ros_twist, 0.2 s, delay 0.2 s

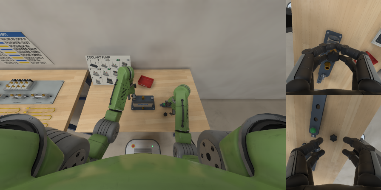R 381 -221 144, 0 0 -100, -94 -35 0, 48, tips 18 -32 146, 18 32 147, -18 32 147, -18 -32 147. L 468 91 199, 1 -1 -100, 96 28 0, 0, tips 18 10 141, 18 -3 139, -18 -22 145, -18 23 146. Base. Head 0 60. Camera 99 0 850, 50 0 -87, 0 -100 0

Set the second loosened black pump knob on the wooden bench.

right_twist: {linear: {x: 0.000, y: 0.000, z: 0.000}, angular: {x: 0.00, y: 0.00, z: 0.00}}
right_gripper: {position: 0.048}
right_thumb: {thumb_x: 0.000, thumb_y: 0.000, thumb_z: 0.000}
right_index: {index_x: 0.000, index_y: 0.000, index_z: 0.000}
right_middle: {middle_x: 0.000, middle_y: 0.000, middle_z: 0.000}
right_ring: {ring_x: 0.000, ring_y: 0.000, ring_z: 0.000}
left_twist: {linear: {x: -0.021, y: -0.017, z: 0.001}, angular: {x: 0.00, y: 0.04, z: 1.31}}
left_gripper: {position: 0.000}
left_thumb: {thumb_x: 0.000, thumb_y: 0.000, thumb_z: 0.000}
left_index: {index_x: 0.000, index_y: -0.003, index_z: 0.005}
left_middle: {middle_x: 0.000, middle_y: -0.005, middle_z: 0.005}
left_ring: {ring_x: 0.000, ring_y: 0.000, ring_z: 0.000}
cmd_vel: {linear: {x: 0.000, y: 0.000}, angular: {z: 0.00}}
head: {pan: 0.00, tilt: 0.00}
